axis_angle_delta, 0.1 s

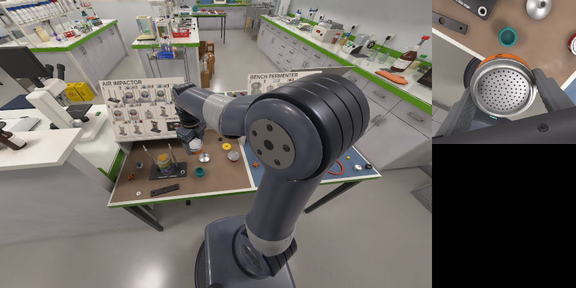R 408 190 299, 0 -1 -100, 76 -66 0, 71. Base. Head -6 49. Camera 18 146 751, 65 -7 -75, -11 -99 0

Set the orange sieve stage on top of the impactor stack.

position: 2.0 5.1 0.5; rotation: 0.97 -0.25 -0.02 0.4; gripper: 6.4
base: 0.0 0.0 0.0
